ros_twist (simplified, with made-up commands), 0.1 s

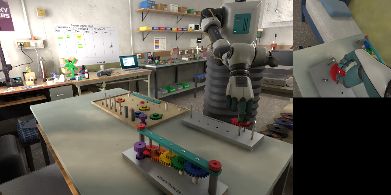R 659 -128 911, -8 3 -100, 99 -14 -9, 18, tips 15 29 124, 24 61 125, 6 61 125, -10 43 56, -22 42 51. Base. Camera 1259 -332 1160, -93 -19 -30, -20 98 -3

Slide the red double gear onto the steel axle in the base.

twist: {linear: {x: 0.002, y: 0.002, z: -0.026}, angular: {x: 0.00, y: 0.00, z: 0.00}}
gripper: {position: 0.003}
thumb: {thumb_x: 0.000, thumb_y: 0.000, thumb_z: 0.000}
index: {index_x: 0.000, index_y: 0.000, index_z: 0.000}
middle: {middle_x: 0.000, middle_y: 0.000, middle_z: 0.000}
ring: {ring_x: 0.000, ring_y: 0.000, ring_z: 0.000}
little: {little_x: 0.000, little_y: 0.000, little_z: 0.000}
cmd_vel: {linear: {x: 0.000, y: 0.000}, angular: {z: 0.00}}
